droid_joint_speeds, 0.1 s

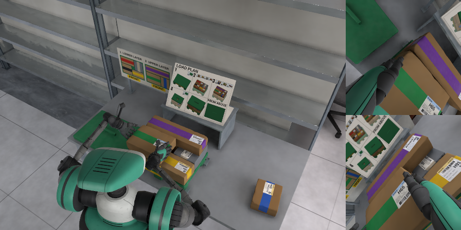R joints 36 21 -53 119 -4 -81 153, 520 32 276, 63 71 -33, 53 -70 -48, 30, tips 56 104 74, 27 144 96, 4 153 102, -18 145 97, -40 123 85. L joints 49 38 -28 93 71 -84 98, 570 135 290, -2 -90 -43, -52 -36 77, 30, tips 56 -104 74, 27 -144 96, 4 -154 102, -18 -145 97, -40 -122 86. Torso joints 267. Base. Camera -544 -446 1643, 68 23 -70, 29 -96 -3

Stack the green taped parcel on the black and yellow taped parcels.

[-0.04, -0.03, 0.03, 0.00, -0.02, 0.00, -0.04, 0.84, 0.000, 0.000, 0.000, 0.000, 0.000, 0.000, 0.000, 0.000, 0.000, 0.000, 0.000, 0.000, 0.000, 0.000, 0.000, 0.00, 0.00, 0.00, 0.00, 0.00, 0.00, 0.00, 0.85, 0.000, 0.000, 0.000, 0.000, 0.000, 0.000, 0.000, 0.000, 0.000, 0.000, 0.000, 0.000, 0.000, 0.000, 0.000, 0.000, 0.000, 0.000, 0.00]
